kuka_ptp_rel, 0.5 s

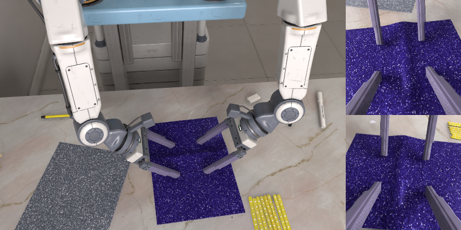R joints -6 65 98 76 48 24, 700 32 776, -4 72 -70, 100 5 0, 80. L joints 15 64 101 65 50 19, 694 119 776, 3 -71 -70, -100 -5 0, 80. Torso joints 705. Camera 1120 -5 1475, -63 6 -78, 9 100 0

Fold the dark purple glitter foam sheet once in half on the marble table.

R: PTP_REL {A1 -0.14, A2 -0.16, A3 0.13, A4 0.06, A5 -0.14, A6 -0.04}
R: GRIP(56.0)
L: PTP_REL {A1 0.04, A2 -0.14, A3 0.15, A4 0.07, A5 0.02, A6 -0.11}
L: GRIP(64.4)
